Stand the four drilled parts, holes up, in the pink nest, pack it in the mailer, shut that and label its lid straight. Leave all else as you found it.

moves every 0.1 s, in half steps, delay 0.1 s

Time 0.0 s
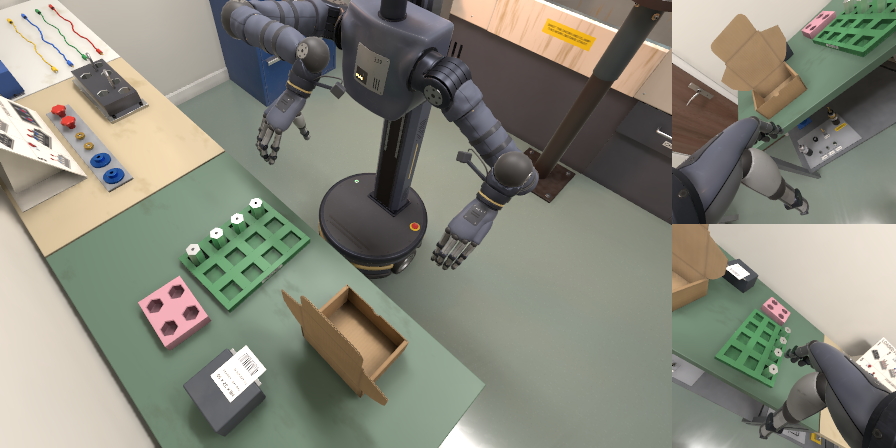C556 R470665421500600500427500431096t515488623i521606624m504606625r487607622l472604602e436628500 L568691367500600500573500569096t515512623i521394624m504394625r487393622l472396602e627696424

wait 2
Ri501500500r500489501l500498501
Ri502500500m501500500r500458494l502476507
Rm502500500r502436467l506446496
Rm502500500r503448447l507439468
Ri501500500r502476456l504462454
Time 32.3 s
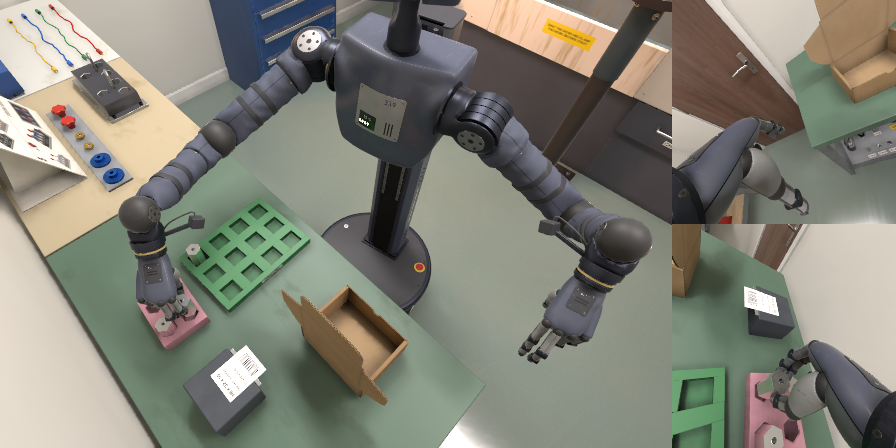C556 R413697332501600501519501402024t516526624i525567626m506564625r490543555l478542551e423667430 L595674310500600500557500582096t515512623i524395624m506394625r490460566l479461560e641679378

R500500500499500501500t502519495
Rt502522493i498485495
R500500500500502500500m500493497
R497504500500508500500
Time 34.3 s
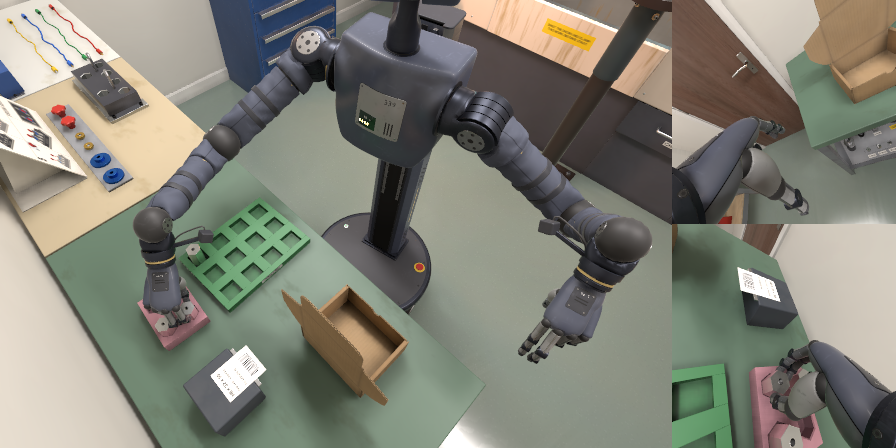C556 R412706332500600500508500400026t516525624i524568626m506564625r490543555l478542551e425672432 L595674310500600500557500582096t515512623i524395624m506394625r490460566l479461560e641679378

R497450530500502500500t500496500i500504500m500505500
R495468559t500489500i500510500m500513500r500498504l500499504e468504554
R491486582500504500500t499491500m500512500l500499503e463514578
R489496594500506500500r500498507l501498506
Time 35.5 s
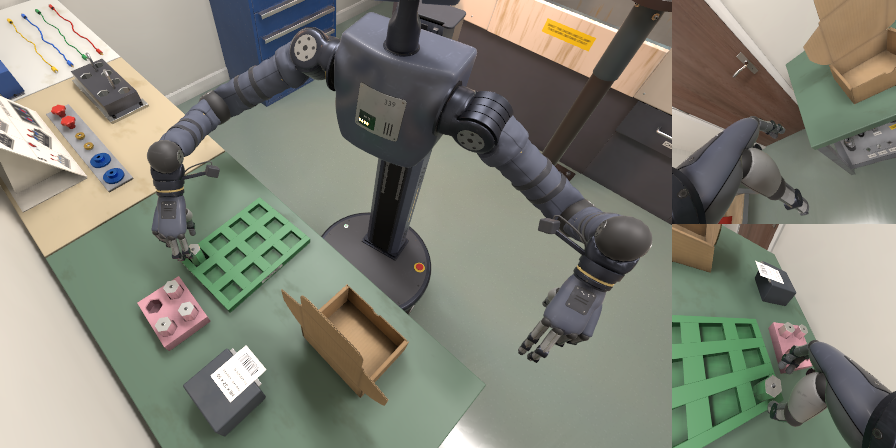C556 R408700372500600500501500400050t515514624i524579626m507579625r490540566l479540558e413676471 L595674310500600500557500582096t515512623i524395624m506394625r490460566l479461560e641679378

Rl500499501
hold
R500502500t500504500i499495499m500496500 L493500504500502500500t500496501i500507501m500504500
R499514499t500512500i499487499m500489500 L458504514494518500500t500488501i500515501m500512500
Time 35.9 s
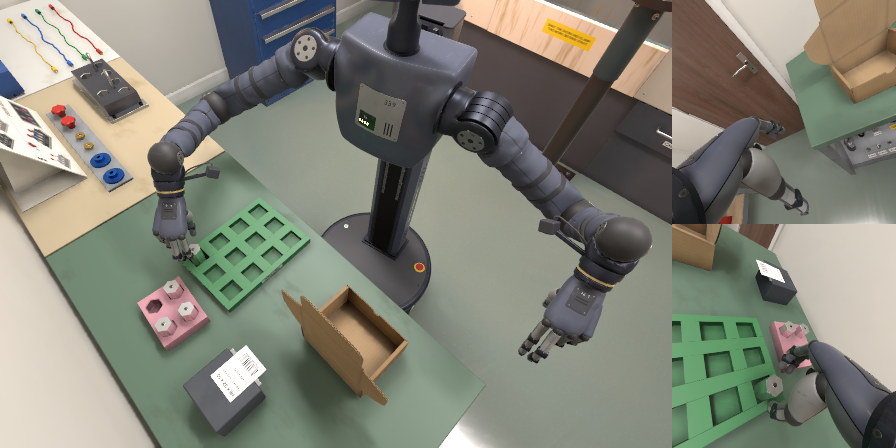C556 R408700372500600500501500400050t515514624i524579626m507579625r490540566l478539560e413676472 L595674310500600500557500582096t515512623i524395624m506394625r490460566l479461560e641679378

R499528499t500512500i499488500m500489500 L418508527489534500500t500489501i500514501m500512500
R500532500t500511500i500490500m500489500 L400508533487540498500t500487500i500511500m500512500
R499530501t500503500i500496500m500496500 L398508534486540499500t500488500i500511500m500512500
R500520503t501504499i500498499m500498499 L400508533486540499500t500487500i500511500m500512500
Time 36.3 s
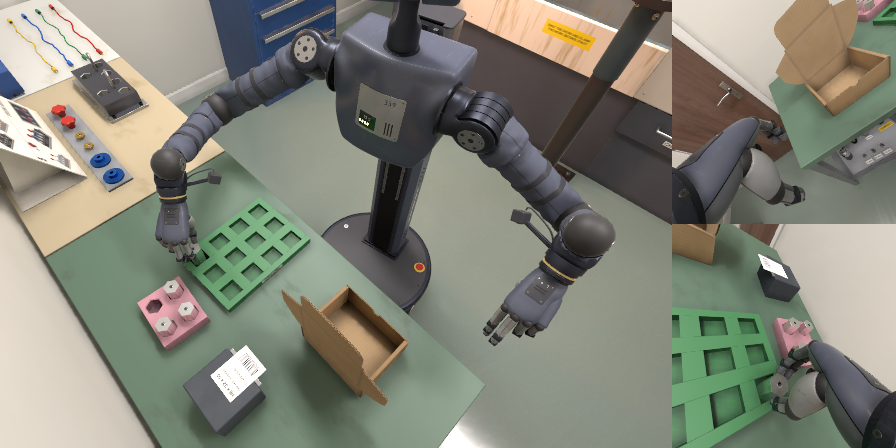C556 R408705372500600500501500400029t515524625i524568626m507568625r490540566l478539560e414678472 L578676316501600492575505566073t515498624i524412626m506408625r490460566l479461560e640680377

Rt502517495i499492498m499493497r500500498l501501498 L400510533486542499500t500487500i500510500m500512500
Rt503528490i498487496m499488495r500500497 L400510533487542501500t500496500i500505500m500505500
Rt502522493i498489497m499491496l501501497 L398510534487542501500t500497500i500503500m500505500
Rt502521494i498486496m500491497r500500497 L398508534486542499500t500502500m501500500
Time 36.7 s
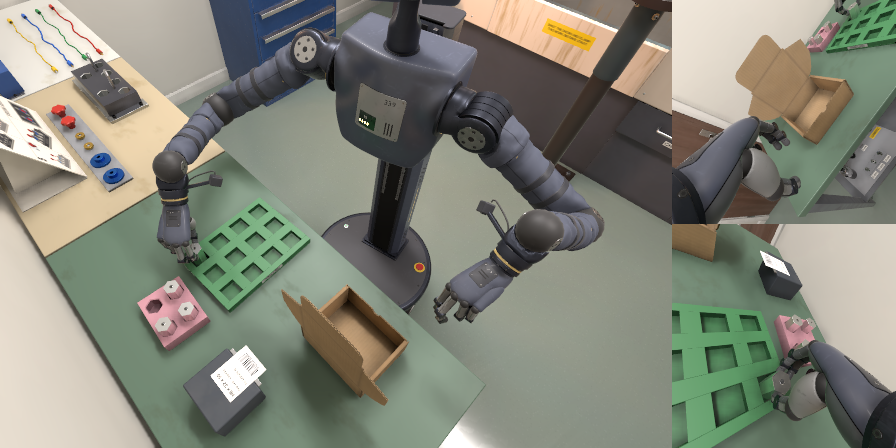C556 R408707372500600500501500400024t515527623i524568625m506565624r490540564l479540558e414679473 L556678322498598483592509539049t515486624i524423626m506420625r490460566l479461560e638676371

Rr500500497l500500498 L400508533484542501500t500492499i499505499m500504499r500500499l500500499
Rt503521494l500500498 L401508532486542502500t500498500i500501500m500502500r500500499l501500500e462480445
R500496500r500500497l500500498 L400510530487540501500t500492499i500503499m500505499e433516442
R500470500 L398510532487540501500t500501500i500498500m500500501r500500501l500500501e411542446
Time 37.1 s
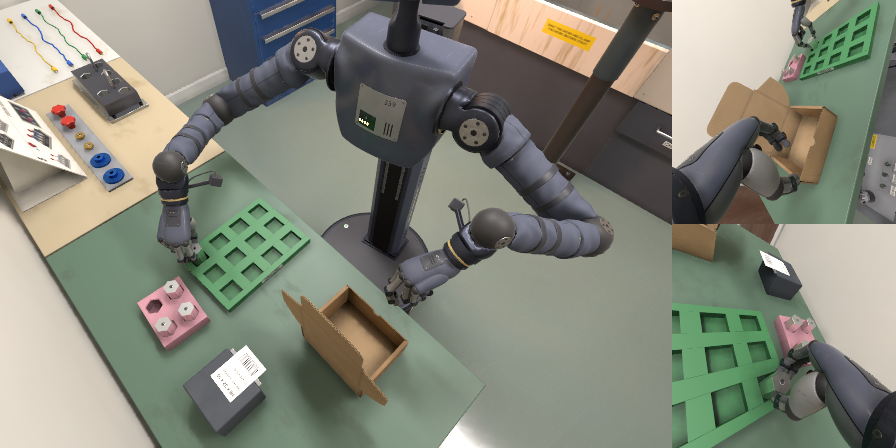C556 R408707372500600500501500400024t514527624i524567625m506565624r490540561l479540555e414679473 L537679329493596474599510512042t515482624i523426625m506423625r490460566l479461559e634668359

R497440497r500501497l500501498 L398506532487540501500i500498500
R495424491t504524492i497484495m500490496l500501498 L398502529490534501500
R494426481500498500500t503521493i497486496m500492497r500501498l500501498 L400500527490530501500
R480448458500494500500t504524492i497484495m500490496r500501498l500501498 L399498526493524501500
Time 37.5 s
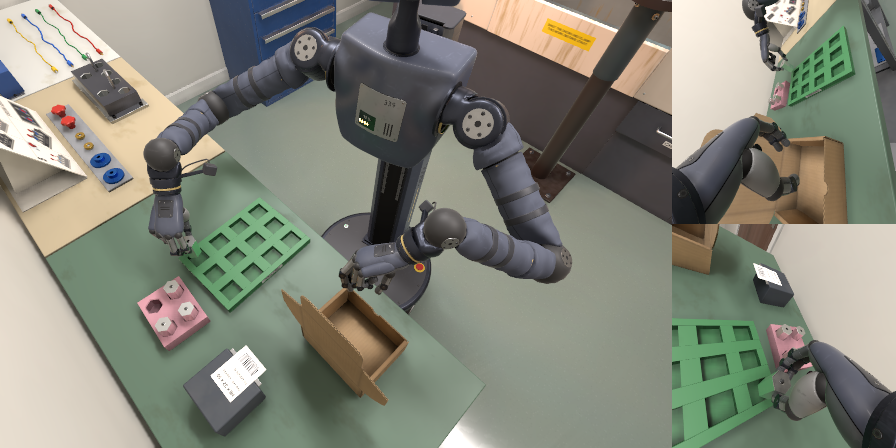C556 R408695371500600500501500400024t514527624i524567625m506565624r490541558l478541553e412675470 L512681336484594469597509480044t515482624i524424625m506424626r490460567l478461560e613677348

R467472435500490500500t504528490i497482495m500489496 L399494523496518501500
R459490418500486500500t504530488i497481494m500488495r499501499 L397490519496510501500
R455496411500486500500r499501499 L398486516497506500500
R455498411499486501500t504529489 L400482516
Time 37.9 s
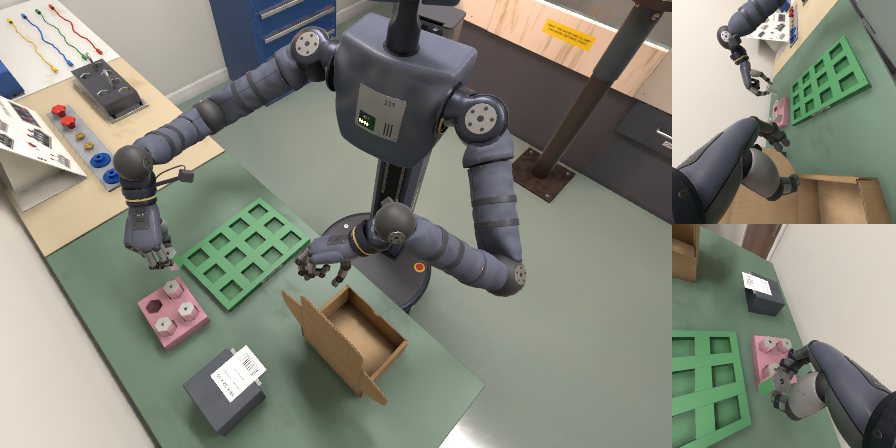C556 R400689356500600501509501400023t514528624i524567626m506565624r490542556l478542551e413670454 L489680340481593467594508468044t515483624i524424625m506424626r490460567l478461560e588680342

R456500415499488501500t504527490m500489495 L402482515
R464508429499490501500t504525491i497482494m500490496r500501500 L403482513
R475520450499492501500t504523492i497483494m500491496 L400484513
R487536474t504522493i498484495m501492497 L401488510
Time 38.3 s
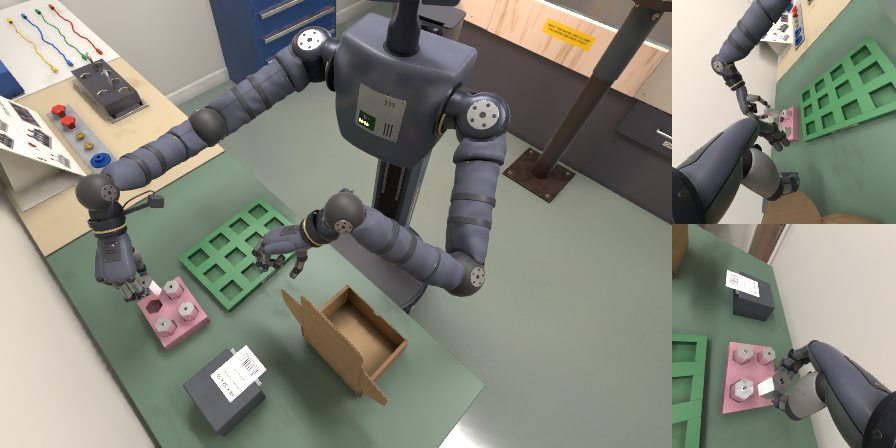C556 R392691339501600501518500402023t514527624i524567626m505565624r490543556l478542551e418660433 L467676343481593468594508467044t515483624i524424625m506424626r490460567l478461560e565677340

R495544491t503521493i498485495 L405494506
R497530500 L440498503
R499510501t503520494m500493498 L480500499
Rm500493497
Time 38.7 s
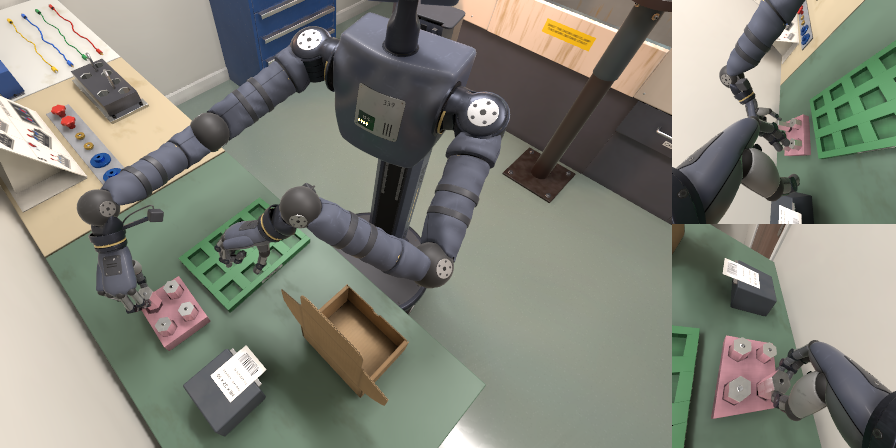C556 R390698337501600500519500402024t515527624i525567625m506565625r490543556l478542551e421660428 L450675345481593467594507467044t515483624i524424625m506424626r490460567l478461560e548673343

Rt503522493i497484495m500492497
R501498501 L503500500
Rt504524492
Rt504526491i497483494m499491496 L499500501
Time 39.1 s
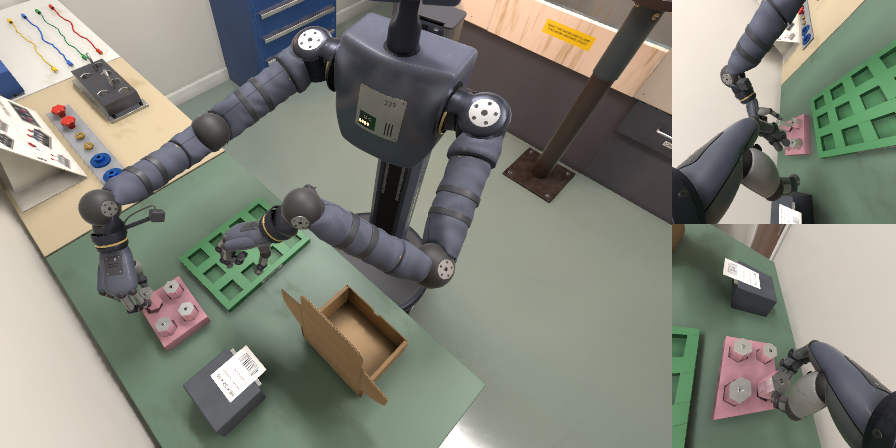C556 R391698337500600500519500402024t515527624i524567625m506564625r490543556l478542551e421660428 L451675344481593467594508467044t515483624i524424625m506424626r490460567l478461560e549673343

L499500501
hold
Rt504527490i497482494m500491496
hold
Rt504528490
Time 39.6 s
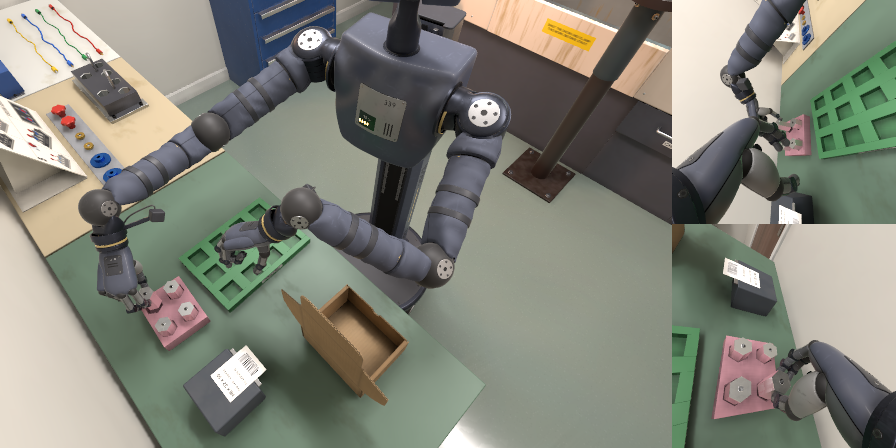C556 R391698337500600500519500402023t515527624i524567625m505564624r490543556l478542551e421660428 L450675344481593467594508467044t515483624i524424625m506424626r490460567l478461560e548673343

R500500500500504500500m501490496 L485508495
R499502499500512500500t504527490m501491496 L451526485
R496508498500518500500t503526491m500491497 L423542479
R493512498500518500500 L412546475
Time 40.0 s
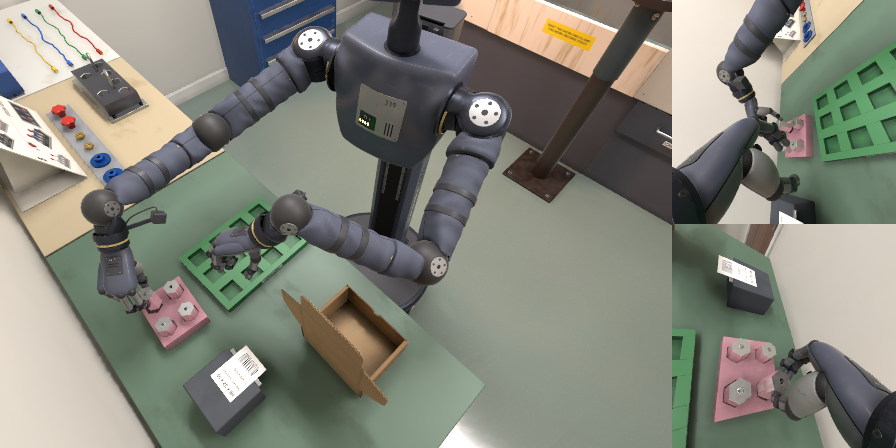C556 R391698337500600500513500401023t515527624i523567625m506564624r490543556l478542551e421661429 L443679342481593468594508467044t515483624i524424625m506424626r490460567l478461560e545673344

R496516498500512500500t503525492i498483495m500492497 L413546474499500501500
R499522499500506500500t503524492 L413546474
R501528499t503523493i498484495m500493497 L416546477e438464530
R501532501t503522493 L417546479e437444526
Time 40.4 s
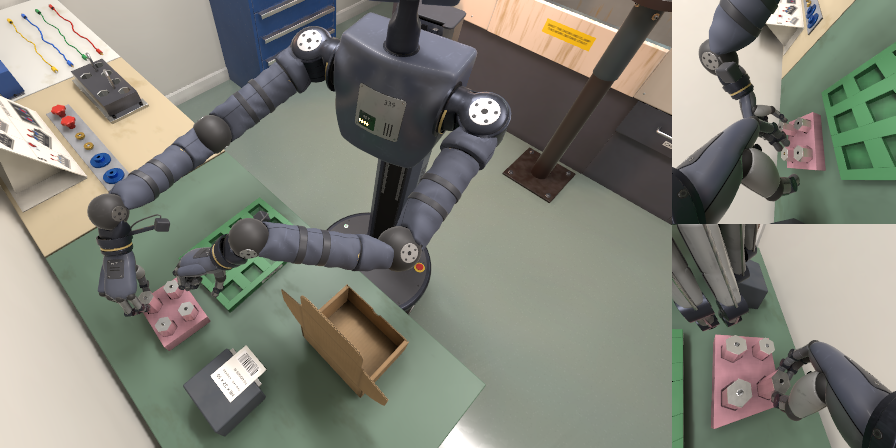C556 R389703336500600500505500400023t515527624i524567625m506564625r490543556l478542551e421663430 L424689336481593468594508467044t515483624i524424625m506424626r490460567l478461560e532669351

R501524501t503521493m500494497 L434544479e448448524
Rt503521494m500494498 L464542487e470474517
R501500501 L488532492e490492507
Rt503524492i497483494m500493497
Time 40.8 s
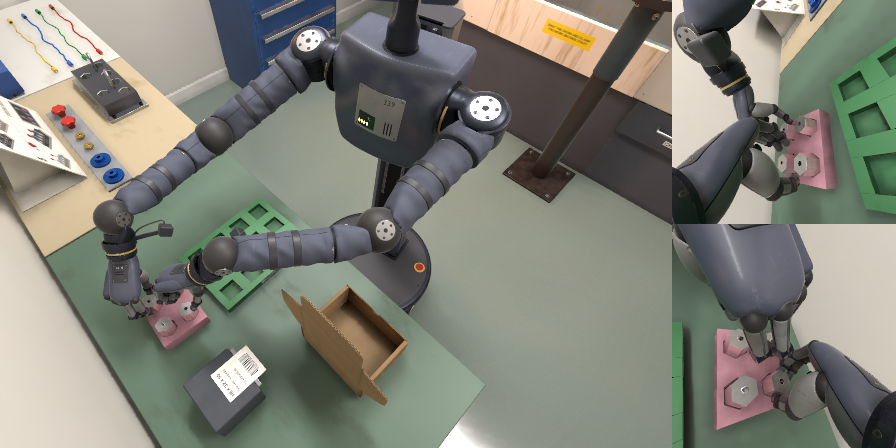C556 R389707337500600500505500400024t515527624i524567625m506564624r490543556l478542551e422665430 L413699333481593468594508467044t515483624i524424625m506424626r490460567l478461560e521660356

Ri497483495 L501502499
R500500500i498484495
Rt503525491i498483494
L500500500
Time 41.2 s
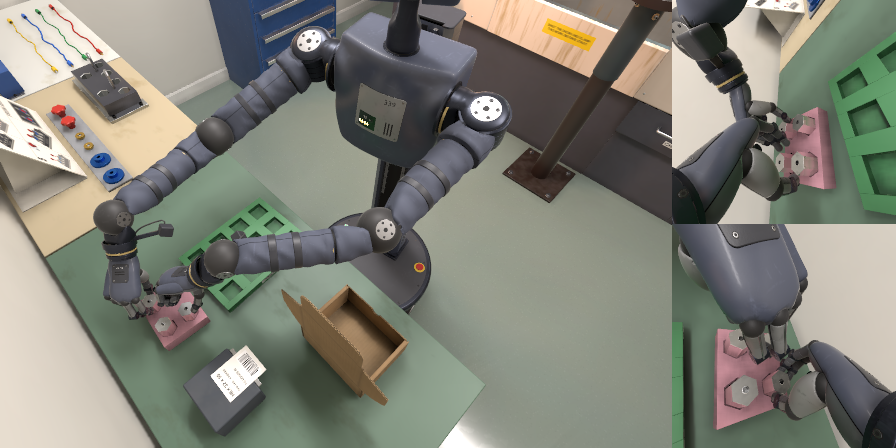C556 R390707337500600500505500400023t515527624i524567625m506564624r490543556l478542551e422665430 L413700333480592467594509467044t515483624i524424625m506424626r490460567l478461560e521660356

R501502501496498504500t502514496i498490497m500496498 L500504500
R504502502488494514500t500501500i500499500m500499500 L501512499
R506502503481492521500t500499500i500502500m500501500 L501520499e501502499
R505504506479490522500t500498500i500503500m500503500 L500522500e501498499
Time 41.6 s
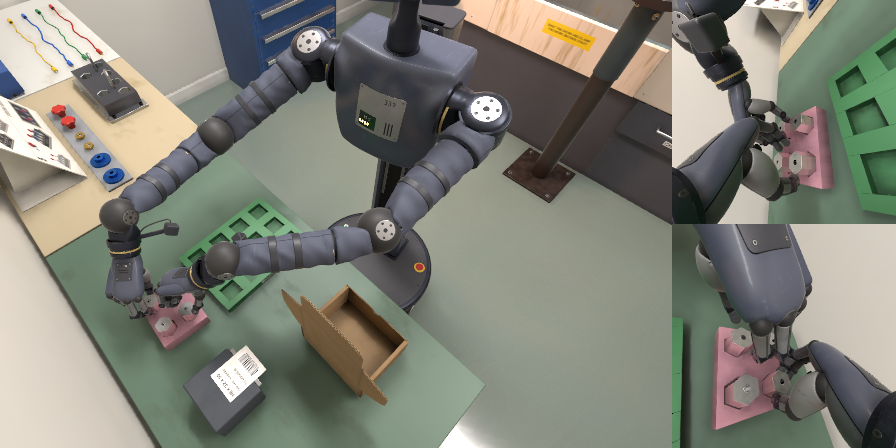C556 R390707337494600494508494400025t514526624i524568625m506565625r490543556l478542551e421668433 L413702333480592467594509467044t515483624i524424625m506424626r490460567l478461560e521660356

R507504505479490522500t501497500i500504500m500504500 L500522500
R508502503479490522500t501493500i500506500m500508500r500499502l500499501e493528548 L501522499
R507502505482492519500m500509500r500498503l501498503 L503518500e500502500
Rm500509500r500498507l501497504 L501508501
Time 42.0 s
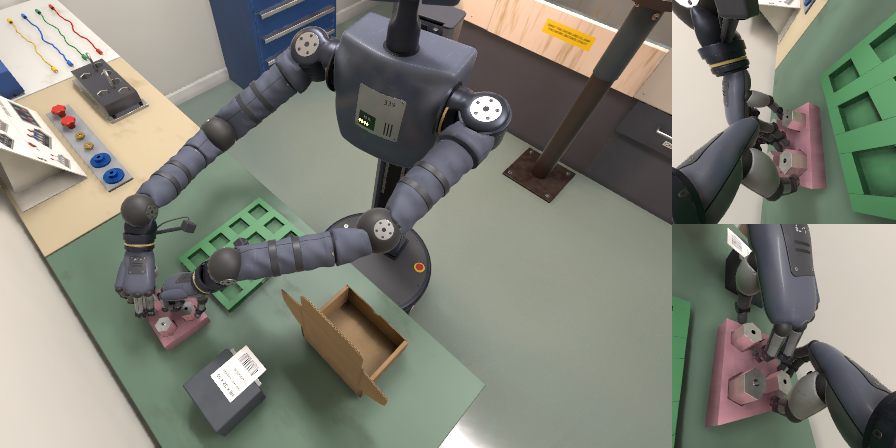C556 R390708337480596480516483403033t515522624i524572625m506569625r490543556l478542551e420676444 L413706332480592467594508467044t515483624i524424625m506424626r490460567l478461560e521661357

R501500501m500504500l501499505
Rm500500501r500500503
Rr500500502l500499503
Rr500500502l500500502
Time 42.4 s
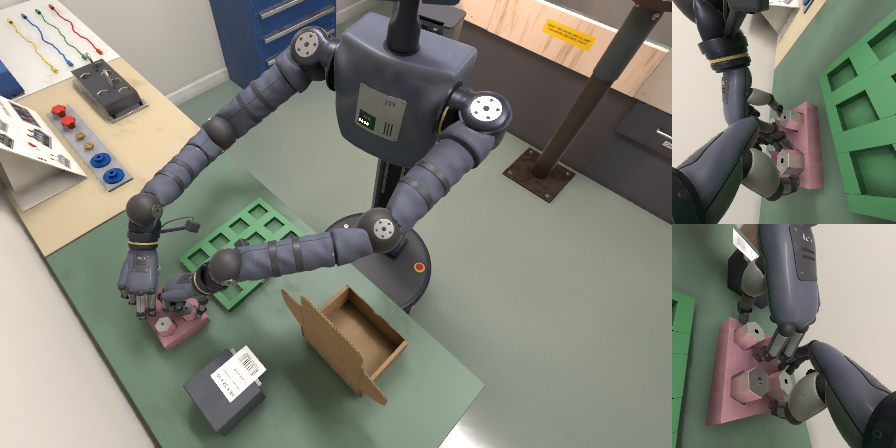C556 R391708337477594475518480404043t515518624i524576625m506576625r490541563l479539557e419677446 L413708332480592467594509467044t515483624i524424625m506424626r490460567l478461560e521661357

Rr500499503
Rr500500502l501500502 L500498500
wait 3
R500500500t500507501i500492500m500492500 Lt500493500i500507500m500509499
R500502500t500511501i500488500m500488500 L501502499t500488500i500512500m500513499
R500500500t500508500i500492500m500492500 L501500499i500511500e502490493
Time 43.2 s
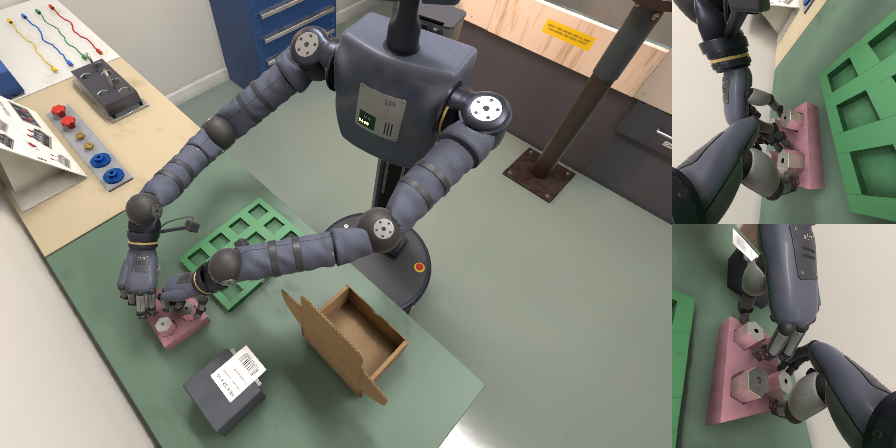C556 R391708337477594475518480404036t515521624i524572625m506572626r490541566l479539560e419677446 L413707332480592467594509467037t515479624i524427625m506428626r490460567l478461560e521661357

Rt500506498i499498499m500497498r500500499l500501499 Lt500502500i500505500m500505500
Rt502518494i498494497m500493495r500500497l500500498 L500498500t500495499m500503499r500500499l501500499
R501498501t503530489i498487496m500487494l501500497 Lt501481495i499508498m500508497r500500497l501499498
Rt503530489i498486496m500486495r500500497l501500497 Lt503468489i498513495m499513494l501500497
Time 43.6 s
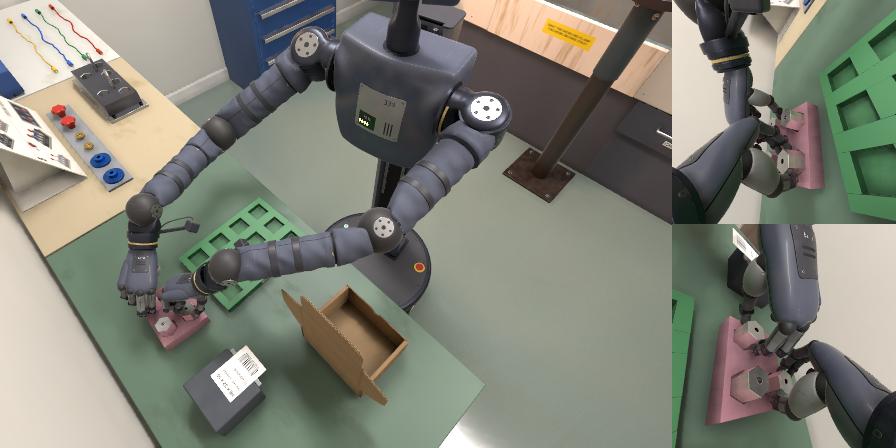C556 R390708337477594476518480404027t515526624i523568625m506568624r490541564l479539558e419677446 L413707332480592467594509467029t515478624i524433626m506434626r490460566l479461559e521659356

Rt503530489i498483496m500484495r500500497 Lt503466487i498515494m499515493r500500497l501500497
R506496497i498482495r500500497l500500497 L499498501t504466487i498517494m499517493r500500497l501500497
R509498497r500500497 L494498503r500500497e493490504
R510498499t503530488r500500497l500500498 L491498503r500500497l500500498e491486505
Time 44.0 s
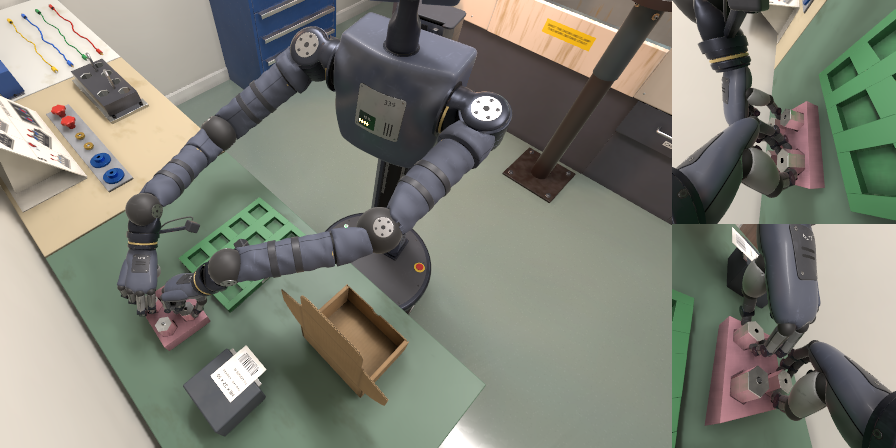C556 R390708337476594476518480404025t515527624i524568625m506566625r490541561l479539555e419677446 L413708332481592467594508467026t515475624i524434625m506434625r490460563l479461556e521659356

R513494499499498499500i498484495m500487494r500501497l500501498 L490494504i497515495m499516493r500500497l500500498e493488507
R513478496t503529489i498485495 L493478504t504467488i498513496m499514494l500500498e497480497
R513456496t503528490r500501498l500501498 L494456503t504468489i498511497m500512495r500499497l500499498e500466489
R511436498t503527490i498486495m500489495r500501498l500501499 L494434503t503469490i499510497m500511495l500499498e502452485
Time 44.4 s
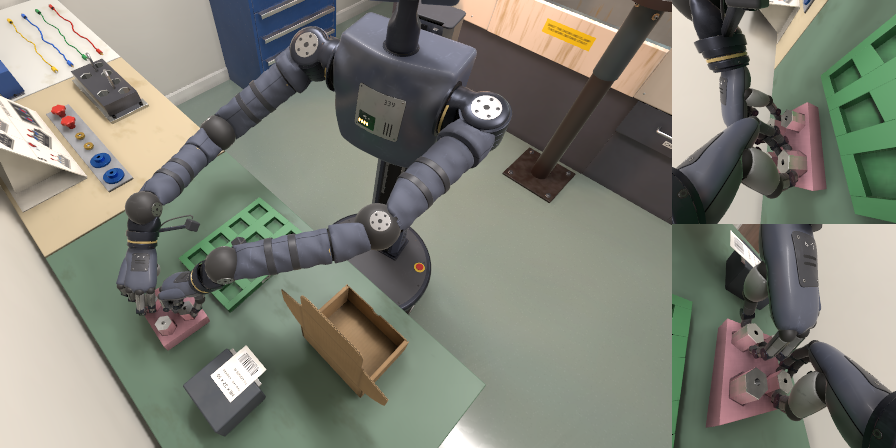C556 R391705337476594476518479404025t515527624i524567625m506566625r490541558l479540552e419677446 L412705332482593467594507468026t515477624i524436625m505436625r490460559l479461553e520656356

R511426500t503526491i498487496m500489496l500501499 L496420504t502470491i498509497m500510496e501450486
R511422500m500490496r499501499l500501499 L497416506t502472492i498508498m499509497r500499499l500499499e502450487
R514424501t503525491r499501499 L500420506t502475493i499507498m500508497e503460489
R528438507 L514434512t501476493i499506498m500507497l500499499e524466475
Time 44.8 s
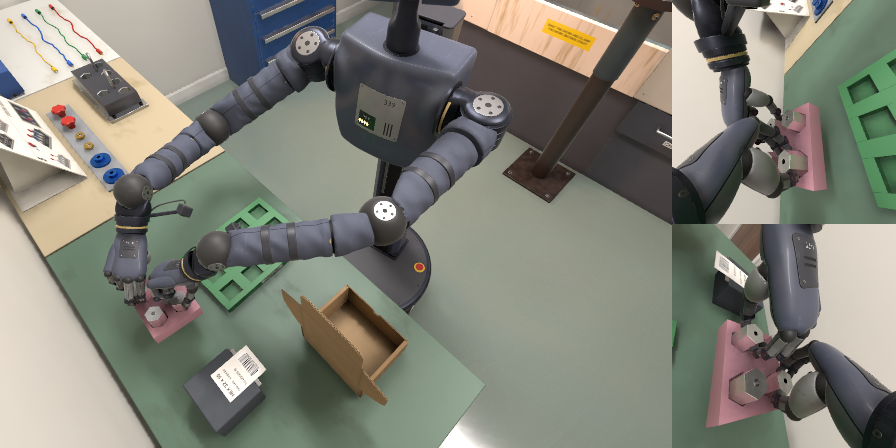C556 R391690337476594475518479404025t515526624i524567625m506566625r490542556l478541551e417671445 L412690332481593467594508468027t515478625i523436625m506436625r490459557l478459551e521646352

R548454516 L533450521t501477494r499499499e543480461
R570474525500496500500t503526491 L557470532500498503500t501476494e564496449
R587488532t504527491m500489496 L574484538t501472492i499507498m499509496r500499499e573496446
R595496538i498486496 L582492541t502469491i499508498r500499499
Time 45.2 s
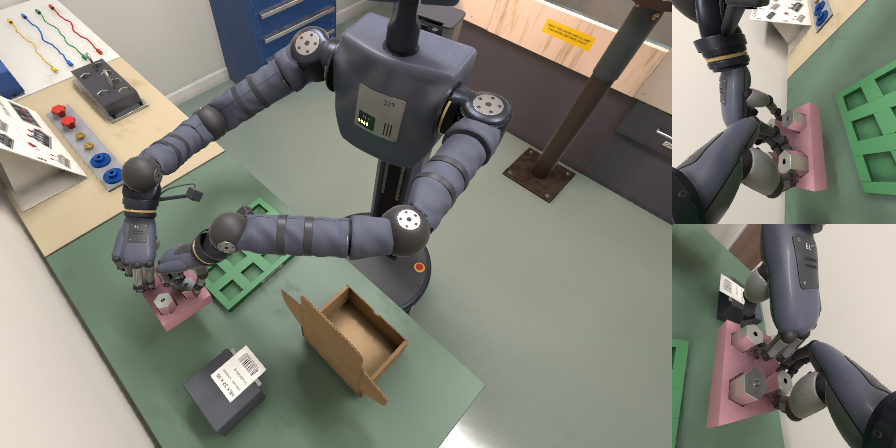C556 R401682341476594475519479404025t514526624i524567625m505566625r489543556l478541551e415670448 L421683337481592467595508469027t516478625i523436625m507436625r490458556l478458551e530642344

R595498538500496497500 L583492543501500501500t502469490m499510496
R595498538500494497500 L582494544501498501500i499509497
R595498538 L579494544t501471491
R593498539 L580494543t501472491m500509496
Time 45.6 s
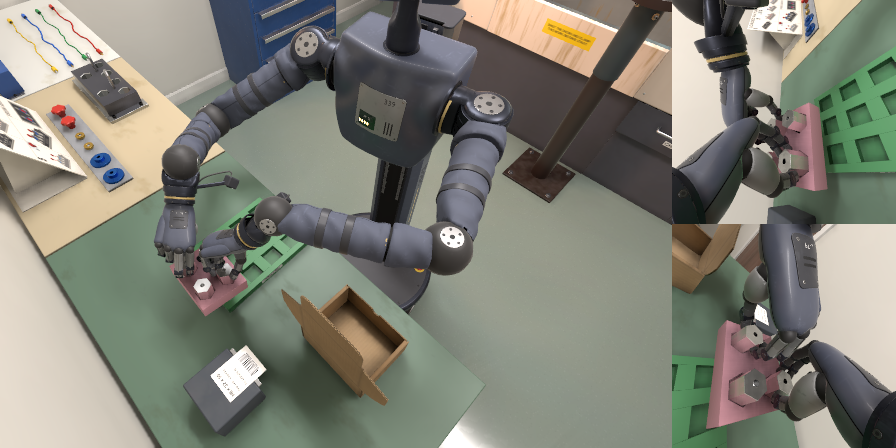C556 R419682349476594475520479404025t514526624i524566625m505565625r489543556l478541551e415674455 L440683345481592466595508470026t516478625i524436625m506436625r490457556l478458551e547642335

R593498539501496499500t504527491i498488496m501491497 L580492543500500500500e562496481
R595498538 L580492543500498500500t500473492i499508498e559490484
R595498538500496497500 L582494541
R593498536500496497500 L581494540501500501500
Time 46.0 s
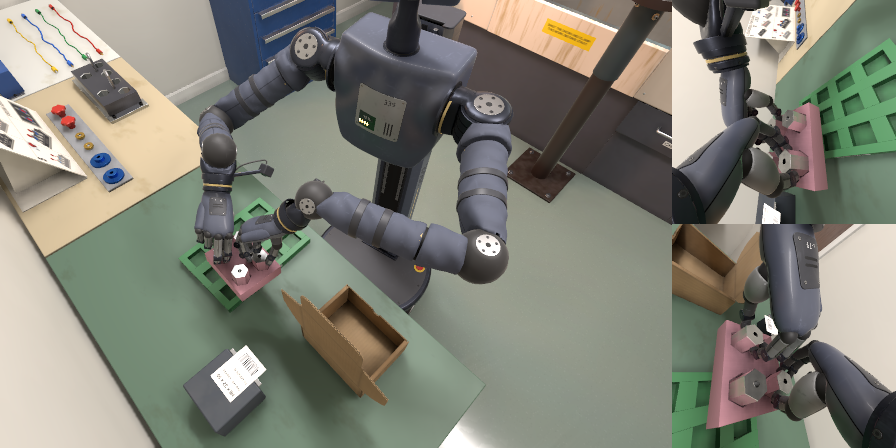C556 R437682358476594475521480404025t514526624i524567625m506566625r489543556l478541551e416678458 L458683354482592466595508471027t516478625i524436625m506436625r490457556l478458551e561641330

R592498532 L579494536501500501500i499507498m500508497
R591498519500496500500t504526491 L578496523t500474493
R586498505 L573494508500500500500t500475493m500507497
R583498486500496497500 L568494488t499475493i499506498
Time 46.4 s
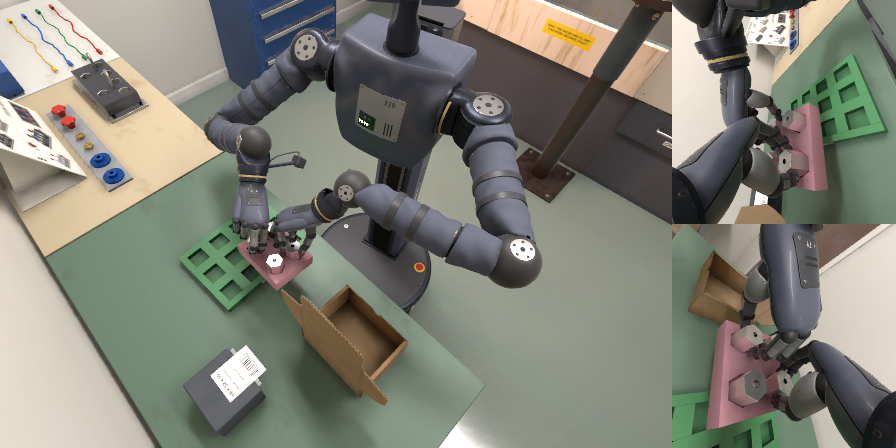C556 R453682363477594474522479405025t514526624i524567625m506566625r489543556l478541551e419682455 L474683360482592466596508472027t516478625i524436625m506436625r490457556l478458551e575642329

R579498470 L566496471501500501500t499476493
R577496453 L564494454e593486512
R576496441 L562494443t499475493
R573496435 L559494437t499473492i499507498m500508496
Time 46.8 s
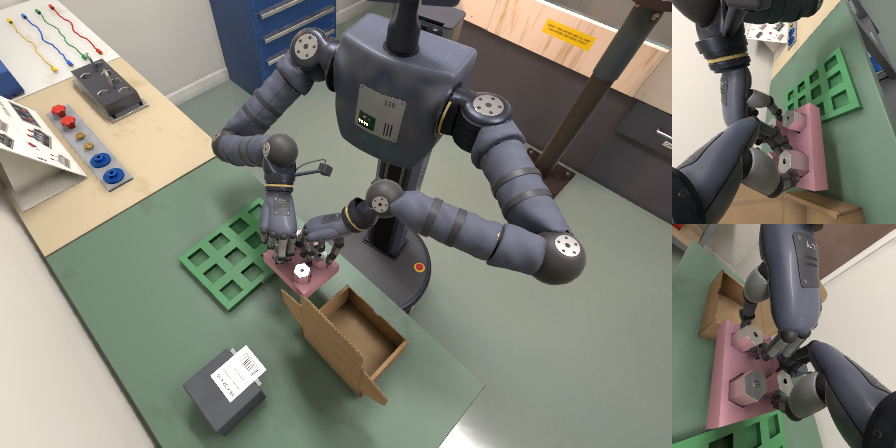C556 R470682355478594474522479405025t515526624i524567625m506566625r489543556l478541551e426684442 L491682352483593466596508473027t516478625i524436625m506436625r490457556l478458551e594641330

R572498433 L559496434t499472492i499508498m500509496
R570496432 L558494433
R572496433 L558494433
R572496433 L559494434
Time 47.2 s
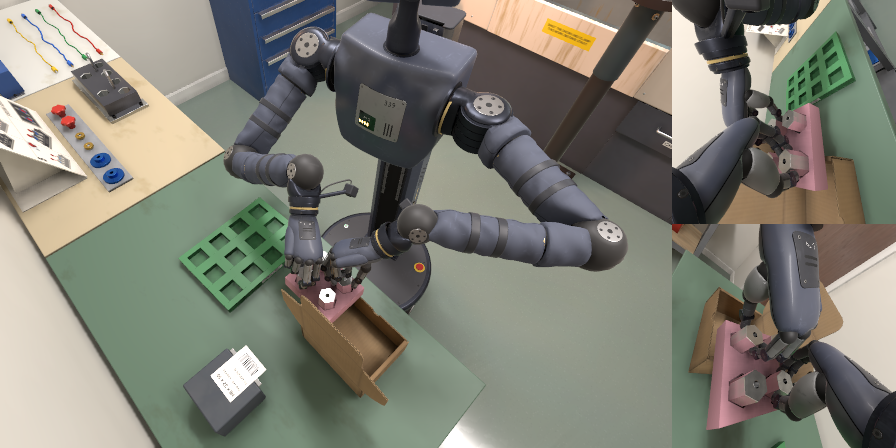C556 R482682342478594475522480405025t515526624i524567625m506566625r489543556l478541551e437682426 L503683339483593467596508473027t516478625i524436625m507436625r490457556l478458551e613640336

R572496433 L558494436
R569498436e552470447 L555496436
R562498440e534454452 L548498440t499474493i499507498m499508497
R541506451e514456465 L527504453
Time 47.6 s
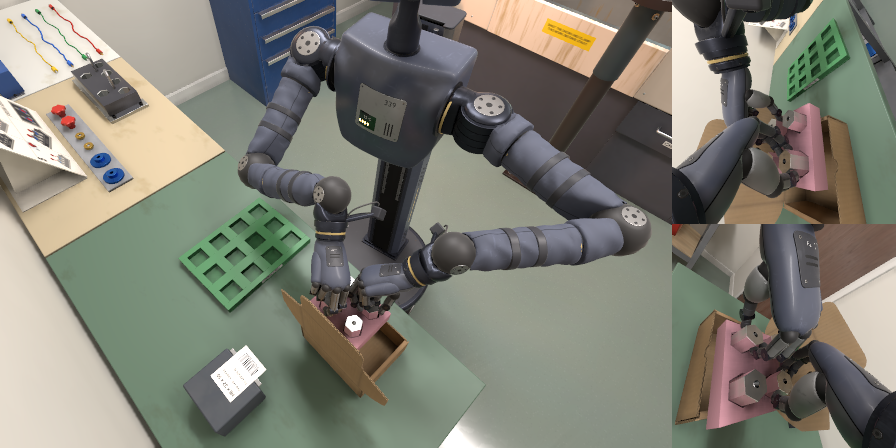C556 R497683326477594475522480405025t515526624i524567625m506566625r489543556l478541551e449678413 L518683323483593467596508473027t516478625i524436625m507436625r490457556l478458551e625639343

R521512467e501468480 L508510468
R509506483e499484493 L496506484
hold
R508496503 Lt498475493i499506498m500507497
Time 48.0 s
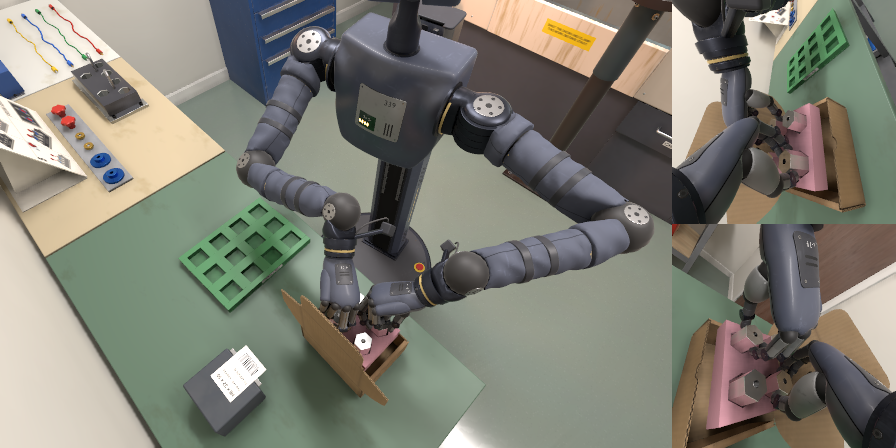C556 R500685319478594475522480405025t515526624i524567625m506566625r489543556l478541551e450671408 L521685316483593467596508473027t516478625i524436625m506436625r490457556l478458551e628639345

hold
hold
hold
hold
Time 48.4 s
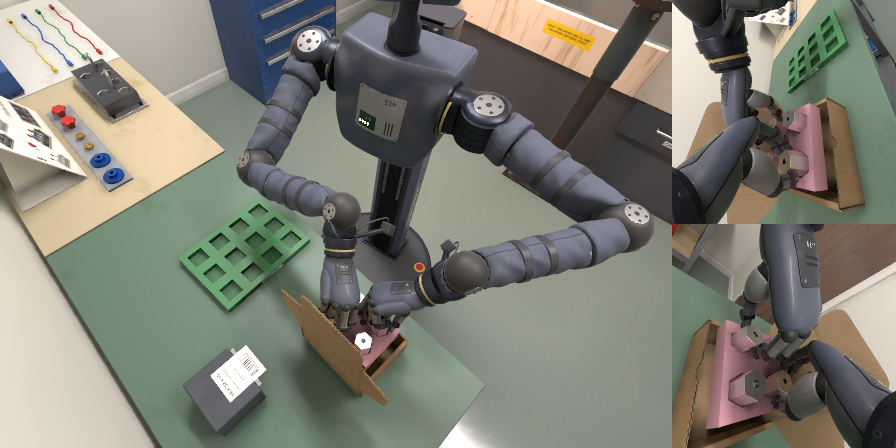C556 R500685320478594474522479405025t515526624i524567625m506566625r489543556l478541551e450671408 L521685317483593467596508473027t515478625i524436625m506436625r490457556l478458551e628639345

hold
R507518502e493496501 L494518503
R506544500e487500507 L493542501
R506554500e493510510 L493552501
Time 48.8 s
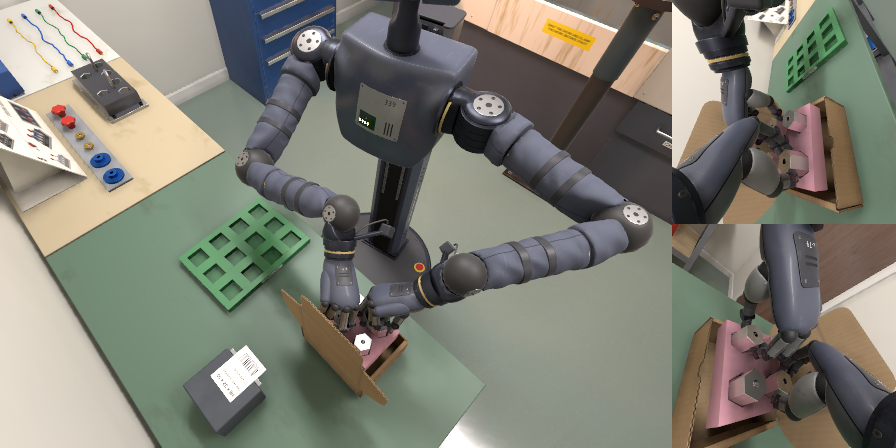C556 R500688320478594474522479405025t515526624i524567625m506566625r489543556l478541551e449670409 L521688317483593467596508473027t515478625i524436625m506436625r490457556l478458551e628640345

R508554500e501520510 L494552503t499474492m500508496
R508552503 L496550504
R508550503 L494548505
R507540502 L493538504t499471491i498508498m500509496
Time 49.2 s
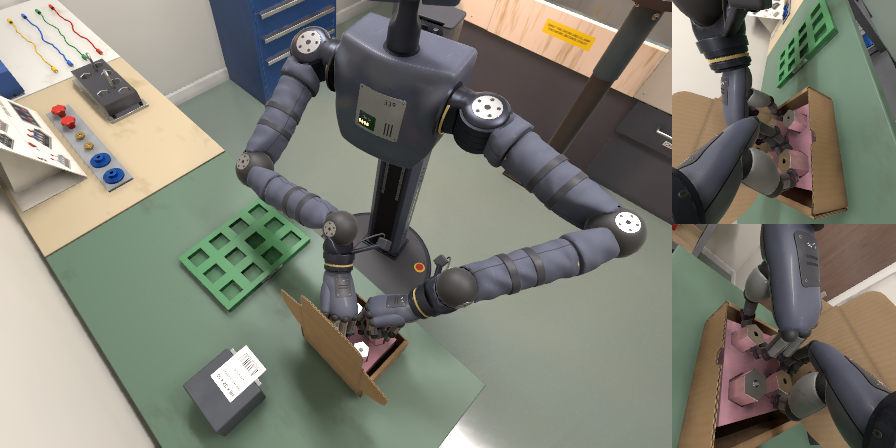C556 R500701320478594474522480405025t515526624i524567625m506566625r489543556l478541551e449674411 L521701316483593467596508473027t515477624i524436625m506436625r490457556l478458551e627643345

R507530502 L494528503t500470490i498509497m500510496
R510514502 L494514503
R510502502 Lt500471491
Lm499511495
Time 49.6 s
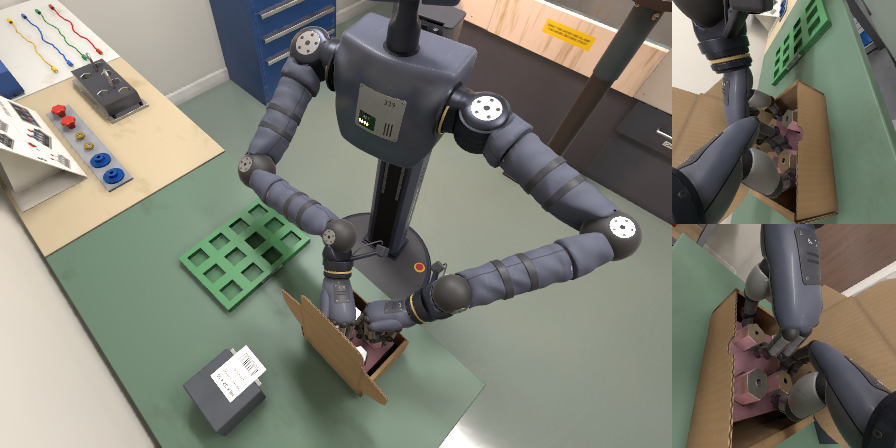C556 R499706319478594475522479405025t515526624i524567625m506566625r489543556l478541551e449678413 L520706316483593466596508473027t515477624i523436625m507435625r490457556l478458551e626645344

hold
Rt502520494i499490497m500493497 Lt500478494i499507498m499508497
R508498503t501507498i500496499m500498499 L498500504t500492498i500502499m500503499
R506496503t500499500i500501500m500501500 L503498503t500501500i500499500m501499500
R501492504t500498500i500502500m500502500 L504494502t500502500i500498500m501498500
